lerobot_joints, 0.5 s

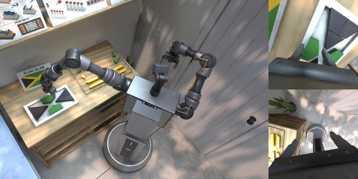R joints 139 3 -113 99 -62 45 -172, 456 -25 274, 0 0 -100, 0 -100 0, 110. L joints 22 132 -126 94 7 34 -125, -125 738 78, 0 0 -100, -27 -96 0, 61. Torso joints 680. Base. Camera -751 62 1574, 54 5 -84, 35 -92 17
{"right_j1.pos": 138.9, "right_j2.pos": 2.5, "right_j3.pos": -113.0, "right_j4.pos": 98.5, "right_j5.pos": -61.5, "right_j6.pos": 45.3, "right_j7.pos": -172.5, "right_grip.pos": 100, "left_j1.pos": 22.3, "left_j2.pos": 131.8, "left_j3.pos": -125.7, "left_j4.pos": 93.9, "left_j5.pos": 6.5, "left_j6.pos": 34.3, "left_j7.pos": -124.8, "left_grip.pos": 55, "t1.pos": 679.7, "forward.pos": 0.0, "left.pos": 0.0, "turn_left.pos": 0.0}

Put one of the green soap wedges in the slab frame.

{"right_j1.pos": 138.9, "right_j2.pos": 2.5, "right_j3.pos": -113.1, "right_j4.pos": 98.4, "right_j5.pos": -61.5, "right_j6.pos": 45.3, "right_j7.pos": -172.5, "right_grip.pos": 100, "left_j1.pos": 18.8, "left_j2.pos": 131.5, "left_j3.pos": -120.1, "left_j4.pos": 95.2, "left_j5.pos": 5.3, "left_j6.pos": 33.9, "left_j7.pos": -122.0, "left_grip.pos": 55, "t1.pos": 679.7, "forward.pos": 0.0, "left.pos": -0.1, "turn_left.pos": 0.0}
